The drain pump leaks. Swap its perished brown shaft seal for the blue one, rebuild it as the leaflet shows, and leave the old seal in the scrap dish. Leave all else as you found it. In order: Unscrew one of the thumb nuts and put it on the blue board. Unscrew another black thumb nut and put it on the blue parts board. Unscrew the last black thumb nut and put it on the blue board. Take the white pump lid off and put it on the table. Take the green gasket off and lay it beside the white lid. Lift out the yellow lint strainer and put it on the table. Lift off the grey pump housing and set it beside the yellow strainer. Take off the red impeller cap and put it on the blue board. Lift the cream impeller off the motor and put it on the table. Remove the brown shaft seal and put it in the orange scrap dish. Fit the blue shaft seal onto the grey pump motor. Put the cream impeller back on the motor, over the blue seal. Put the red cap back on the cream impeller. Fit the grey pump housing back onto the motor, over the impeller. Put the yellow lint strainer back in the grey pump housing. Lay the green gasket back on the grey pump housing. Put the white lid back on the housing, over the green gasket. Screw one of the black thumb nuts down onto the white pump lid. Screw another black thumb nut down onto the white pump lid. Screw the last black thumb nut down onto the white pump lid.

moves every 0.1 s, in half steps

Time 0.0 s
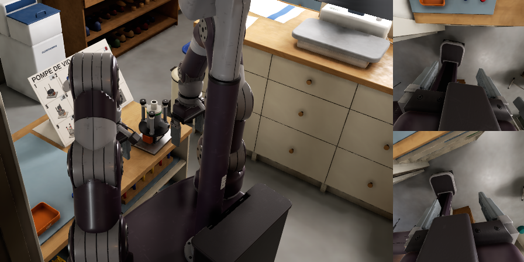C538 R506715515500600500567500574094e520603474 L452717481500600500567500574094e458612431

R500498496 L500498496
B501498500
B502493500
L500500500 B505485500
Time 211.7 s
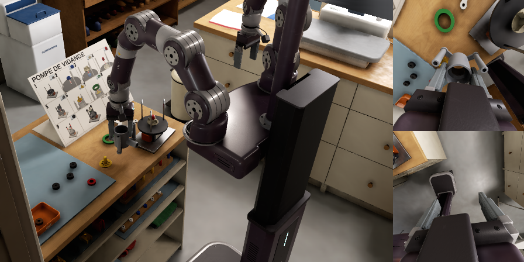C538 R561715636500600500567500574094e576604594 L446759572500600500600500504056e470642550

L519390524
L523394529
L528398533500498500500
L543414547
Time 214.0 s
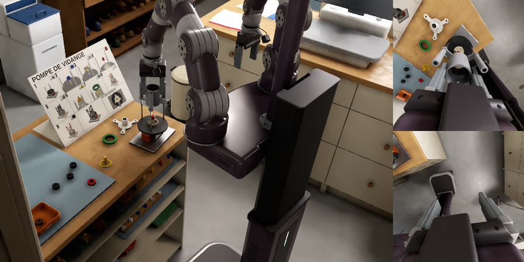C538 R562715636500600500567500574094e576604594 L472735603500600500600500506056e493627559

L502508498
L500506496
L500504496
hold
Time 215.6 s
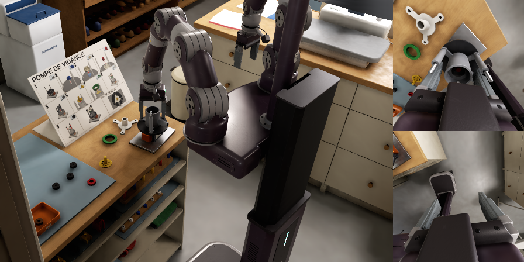C538 R562715636500600500567500574094e576604594 L472761603500600500600500506075e489646568

hold
hold
L500498498
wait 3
L500470496
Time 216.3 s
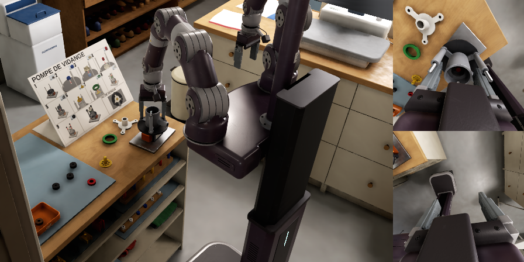C538 R562715636500600500567500574094e576604594 L472761603500600500600500506075e489646568

L500442496
L501426494
L495426489
L477442473
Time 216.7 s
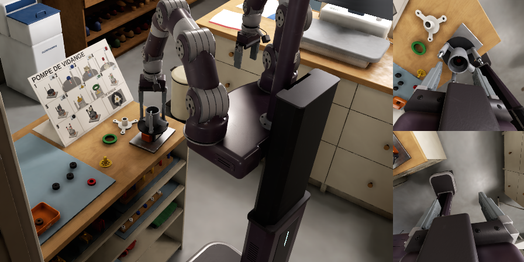C538 R562715636500600500567500574094e576604594 L472748602500600500600500506075e491635563

L457464453500500500460
L437488432500500500460
L427506421500500500466
L425524421
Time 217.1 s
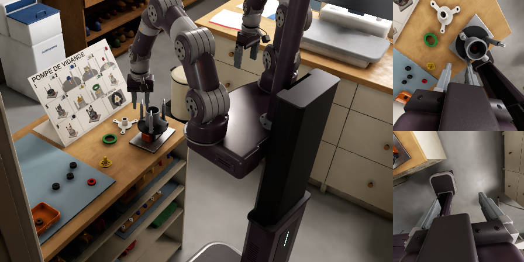C538 R562715636500600500567500574094e576604594 L460744590500600501600500506033e484631555

L426538425
L431552432
L437564438
L442574441
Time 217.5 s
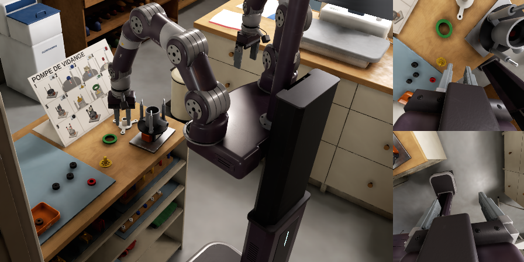C538 R561715636500600500567500574094e576604594 L447753577501600501600499506029e472638550

L446578441
L450578444
L454572448
L462558459
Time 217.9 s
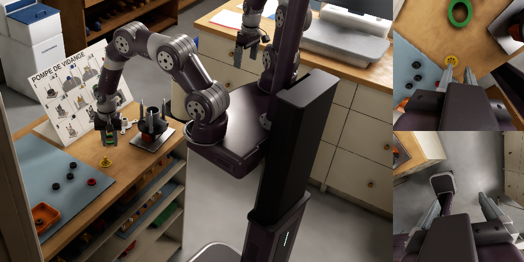C538 R561715636500600500567500574094e576604594 L435769566501600500600499506029e461652546

L475542471
L486526482
L495514491
L500504498500502502500
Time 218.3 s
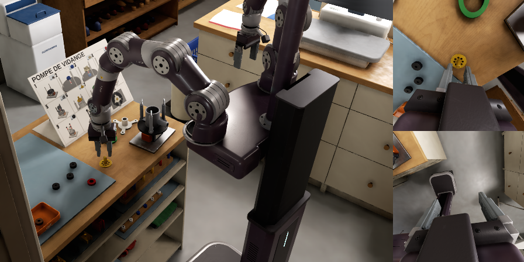C538 R561715636500600500567500574094e576604594 L430778560500600501600499506029e457658544

L502500498
hold
hold
L500514500
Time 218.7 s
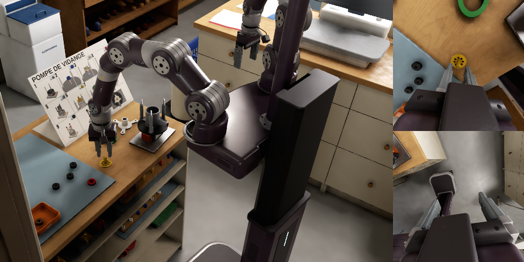C538 R561715636500600500567500574094e576604594 L430778560500600500600500505029e457658544

L500528500
L502526500
L502516500
L502508500
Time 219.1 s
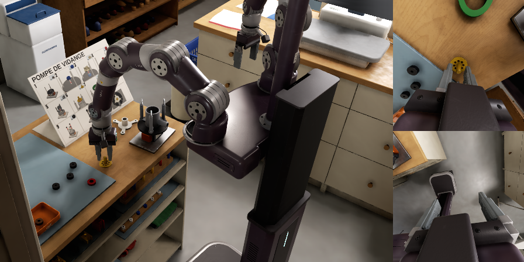C538 R561715636500600500567500574094e576604594 L430783560500600500600500505029e456663545

hold
hold
L500498498500500500471
hold
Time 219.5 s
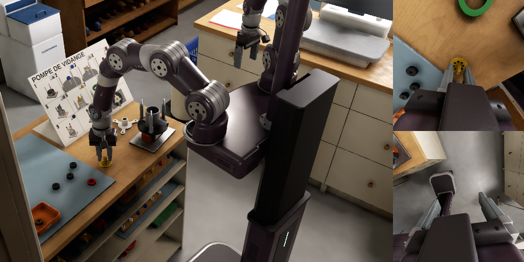C538 R561715636500600500567500574094e576604594 L430784561500600500600500505027e456663545

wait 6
L502498500
hold
hold
hold
L509472505
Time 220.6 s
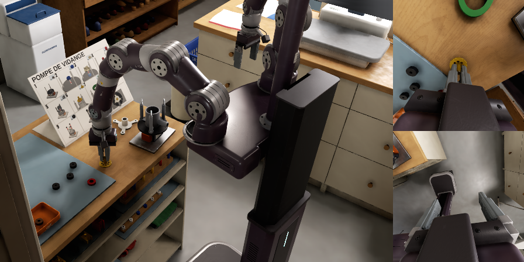C538 R561715636500600500567500574094e576604594 L430784561500600500600500505011e456663545

L518444514
L531428532
L543422547498498500500
L556418555
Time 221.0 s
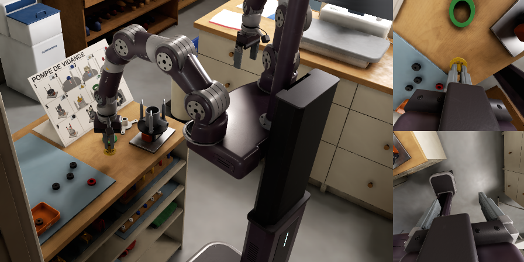C538 R561715635500600500567500574094e576604594 L436770567499600500600501506011e463651548

L562416555
L562420555
L562424553
L560426553500498496500
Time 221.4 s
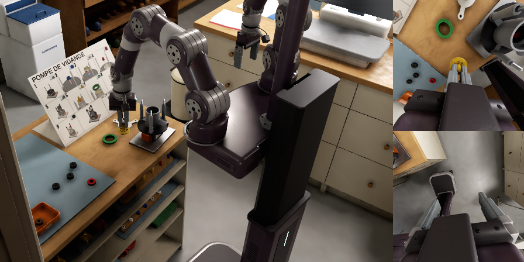C538 R562715636500600500567500574094e576604594 L448754579499600500600501506011e475637552

L560426553
L562430559
L565438566
L564464570500498498500
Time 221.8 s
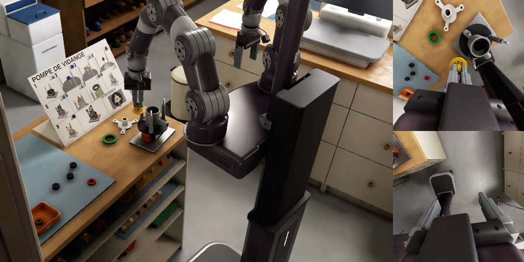C538 R561715636500600500567500574094e576604594 L459741590499600500600501507011e486628555

L559494565
L545522549
L529538531
L517538512
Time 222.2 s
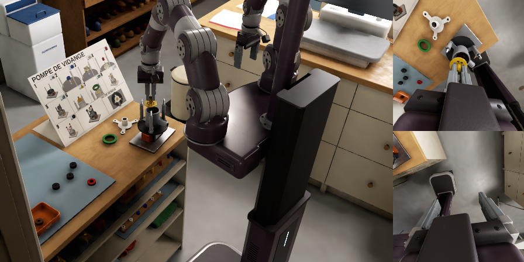C538 R562715636500600500567500574094e576604594 L471742603500600499600500508011e491633562

L508528503
L504514496
hold
hold
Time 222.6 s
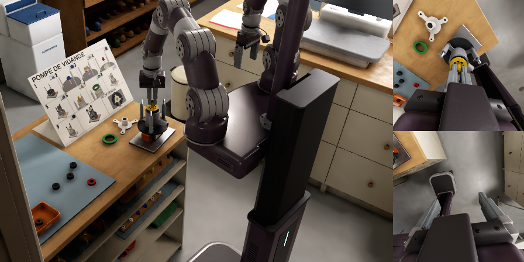C538 R562715636500600500567500574094e576604594 L472746604500600500600500508011e491635564

L500498498
hold
hold
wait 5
L498498496
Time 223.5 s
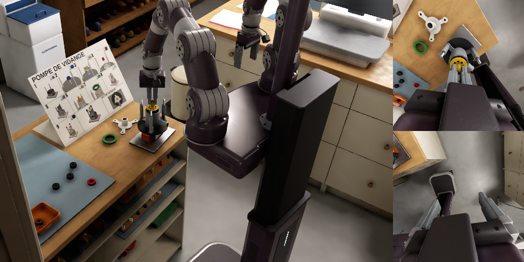C538 R562715636500600500567500574094e576604594 L472746604500600500600500508011e491635564

hold
hold
hold
L504504496
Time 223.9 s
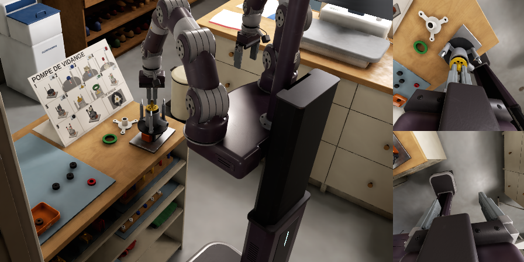C538 R562715636500600500567500574094e576604594 L472746603500600500600500508011e491635564

L504508496
L504508496
L502506496
L502508496
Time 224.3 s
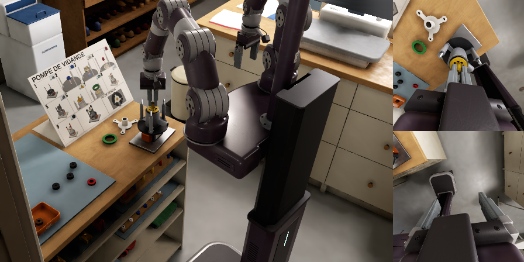C538 R562715636500600500567500574094e576604594 L472748603500600500600500508011e491636564

L502510496
L502508496
L500506496
hold
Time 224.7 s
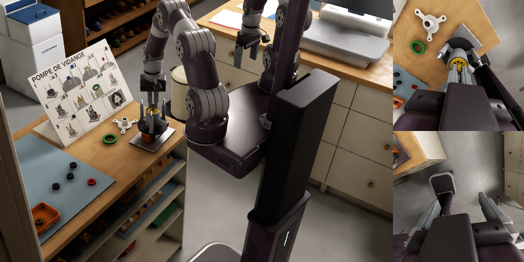C538 R562715636500600500567500574094e576604594 L473750603500600500600500508011e491637565

hold
hold
L500508498
L500518498
L500518498
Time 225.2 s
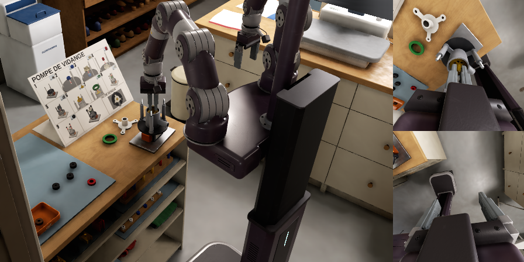C538 R562715636500600500567500574094e576604594 L472753603500600499600500508011e490639566

L500510500502500502518
hold
L500500496500500500500
hold
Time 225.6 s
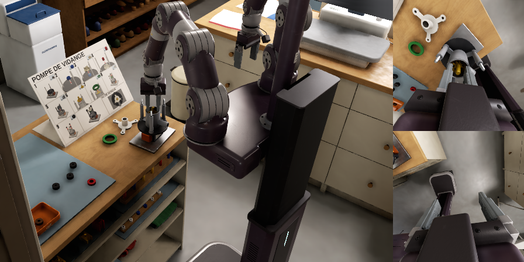C538 R562715636500600500567500574094e576604594 L472754603500600500600500508029e490640566

hold
hold
L502476498
L500454498
L483446494
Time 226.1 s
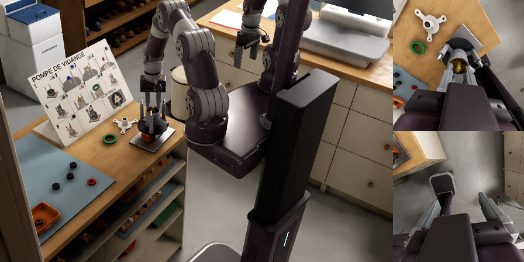C538 R561715636500600500567500574094e576604594 L472749603500600500600500508029e491637565

L461456489500500500540
L433478484500500500540
L413500482500502500540
L410528480500502500510
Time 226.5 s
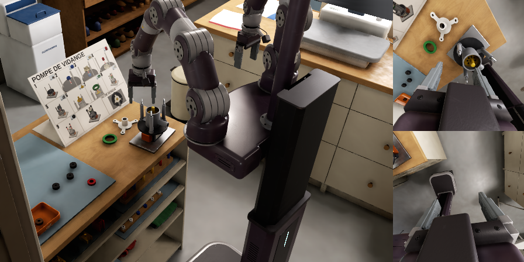C538 R562715636500600500567500574094e576604594 L460744601500600500600500507074e485635561

L414552480
L423568483
L435578485500502502500
L445586486
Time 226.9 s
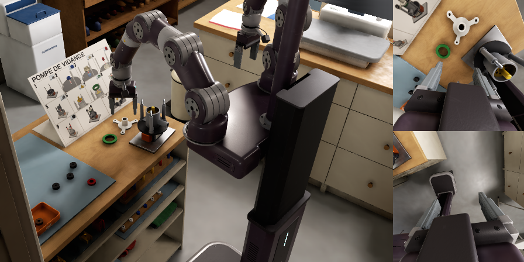C538 R561715636500600500567500574094e576604594 L445755598501600500600499507075e473649562

L451590486
L453588489
L455580491
L466564494
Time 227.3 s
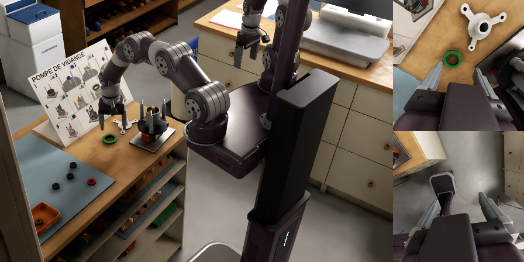C538 R561715636500600500567500574094e576604594 L434774595501600499600499506075e465667562

L480546496
L492526497
L498512498
L500504498
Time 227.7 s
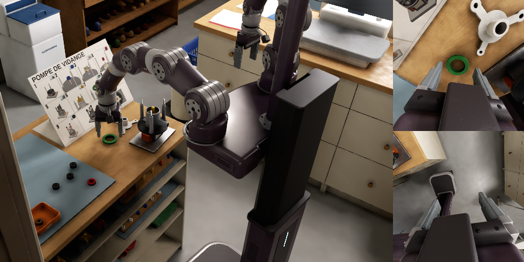C538 R561715636500600500567500574094e576603594 L430783595500600500600500506075e464674561

hold
hold
L498512498500502500500
L496524498
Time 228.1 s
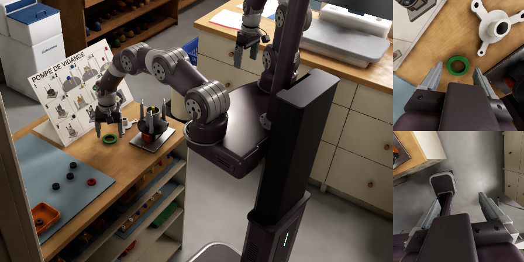C538 R561715636500600500567500574094e576604594 L430783595500600500600500506075e464676561

L498524498
L502514498
L502506498
hold
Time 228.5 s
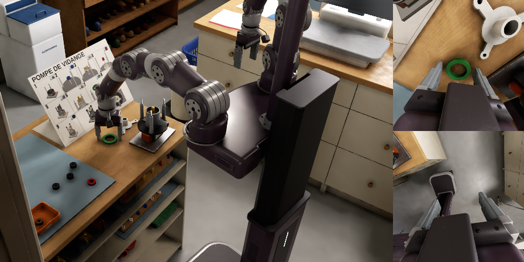C538 R561715636500600500567500574094e576604594 L429788595500600500600500505075e463680561

hold
L502498498500500500460
L502498498500500500460
L502498498502500500460
hold
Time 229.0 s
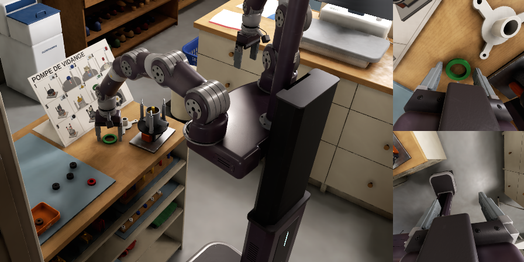C538 R561715636500600500567500574094e576604594 L429788595500600500600500505075e463679561

L500498498500500500500
hold
L502498498500500500460
L502498498500500500490
L500498498500500500490
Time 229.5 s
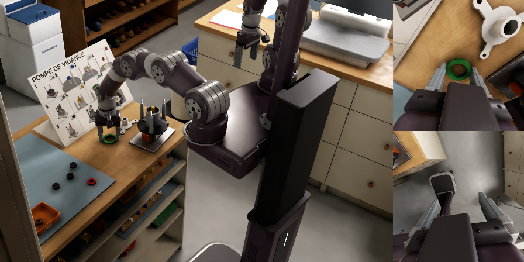C538 R561715636500600500567500574094e576604594 L429788595500600500600500505058e463679561

L500498498500500500490
hold
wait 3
L510470501
L522442501
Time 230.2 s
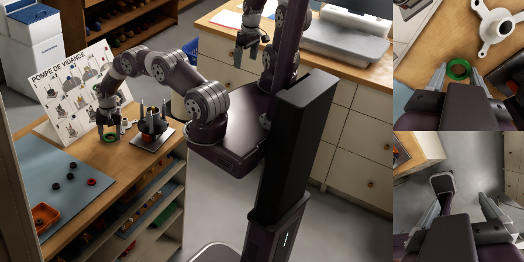C538 R561715636500600500567500574094e576604594 L430786595500600500600500505058e464677562

L534416502
L544404501
L552394506
L557394509498498498500
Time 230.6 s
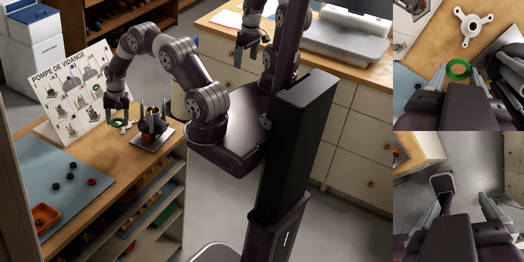C538 R562715636500600500567500574094e576604594 L440764596499600501600501505058e469657562

L563398511
L569406512498498498500
L579418513
L587434514
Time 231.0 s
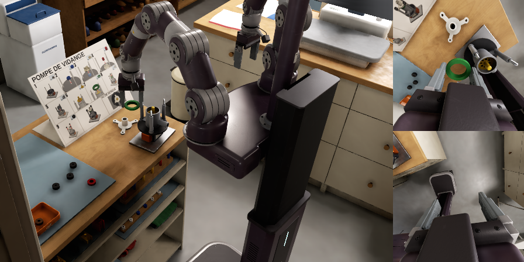C538 R561715636500600500567500574094e576604594 L455746599499600500600501507058e480639560

L593460517500498498500
L592486519
L567518512
L538540502
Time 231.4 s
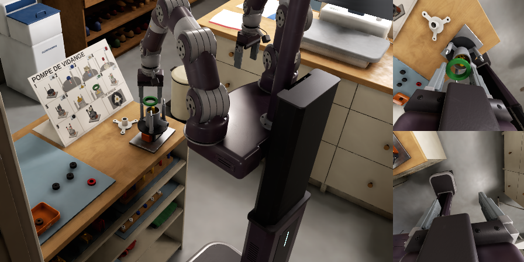C538 R562715636500600500567500574094e576604594 L471745602500600500600500508058e490634562

L516542498
L504528496
L500514496
hold
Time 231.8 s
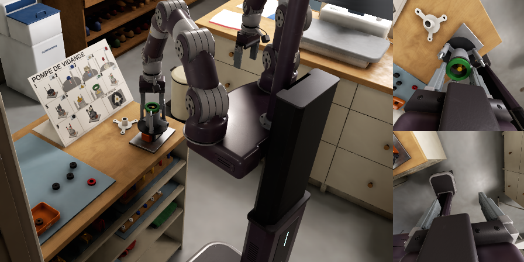C538 R561715636500600500567500574094e576604594 L472751602500600500600500508058e490638565

hold
hold
hold
hold
